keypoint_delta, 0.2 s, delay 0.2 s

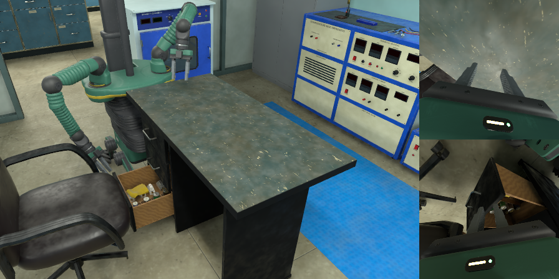R -581 1156 1446, 57 79 -22, 35 1 94, 24. L -159 661 1618, -9 94 -33, 97 0 -25, 60. Base. Camera 1370, 0 55 84, 100 0 0

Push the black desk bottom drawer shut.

R480571498508489489513488487 L500500500500501499500501499 B500500500
